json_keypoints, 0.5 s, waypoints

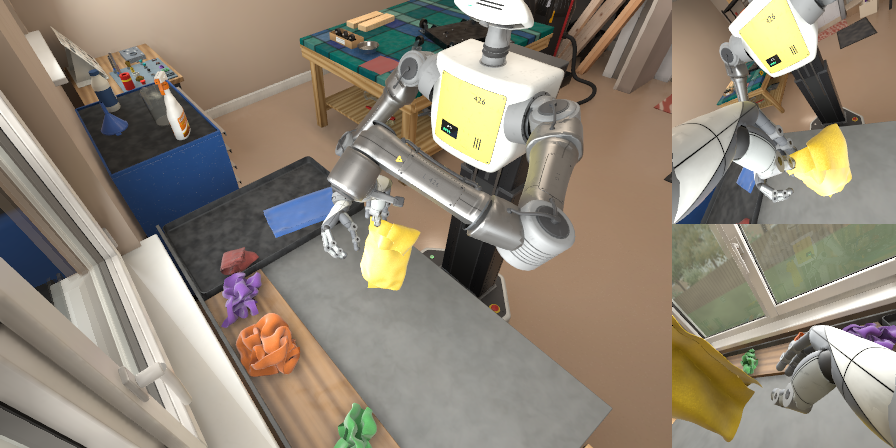R 572 18 217, 7 85 -51, 100 -8 0, 28, tips 15 28 134, 25 72 135, 6 73 135, -11 73 131. L 551 119 411, 0 0 -100, 85 53 0, 0, tips 17 -39 135, 27 -53 135, 7 -56 137, -11 -52 132. Base. Camera 974 611 1061, -37 -59 -72, -81 58 -7
{"right": {"points": [563.6, -84.3, 279.0, 548.3, 20.2, 217.2, 596.3, 16.3, 217.4], "thumb": [14.9, 28.2, 133.8], "index": [24.8, 72.1, 135.3], "middle": [6.1, 73.0, 135.0], "ring": [-11.2, 73.0, 131.2]}, "left": {"points": [551.0, 119.8, 531.4, 559.3, 124.8, 411.3, 542.4, 114.1, 411.4], "thumb": [16.6, -39.2, 135.2], "index": [27.4, -53.4, 135.5], "middle": [7.3, -56.4, 136.9], "ring": [-11.1, -52.2, 131.8]}, "base": [0.0, 0.0, 0.000]}

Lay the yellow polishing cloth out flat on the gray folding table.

{"right": {"points": [521.9, -45.9, 280.3, 542.1, 58.8, 220.2, 586.2, 39.2, 220.1], "thumb": [15.1, 28.2, 133.9], "index": [24.8, 72.3, 135.4], "middle": [6.0, 72.9, 135.0], "ring": [-11.3, 73.0, 131.2]}, "left": {"points": [550.9, 120.9, 531.3, 559.2, 125.9, 411.2, 542.3, 115.2, 411.3], "thumb": [19.5, -62.9, 126.0], "index": [21.3, -40.6, 130.5], "middle": [6.1, -46.9, 132.4], "ring": [-11.1, -51.9, 131.4]}}
